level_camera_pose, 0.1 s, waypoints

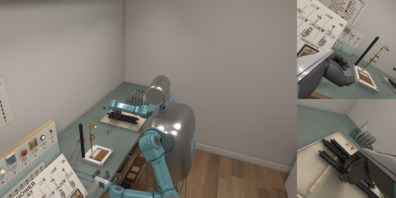R -228 1094 1716, 1 100 0, 34 0 94, 23, tips 15 28 125, 21 66 126, 4 66 125. L -221 1014 972, -4 26 96, 100 0 4, 31, tips 15 -23 125, 21 -70 125, 4 -70 125. Base. Camera 1125, 3 46 89, 100 -6 0
R443774679501600500534500594023t500500500i500500500m500500500 L445754493496526596600500504031t500500500i500500500m500500500 B500500500

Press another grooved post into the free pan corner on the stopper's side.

R443775679501600500534500594023t500501500m500500501 L444753493496526596600500504031 B499500500
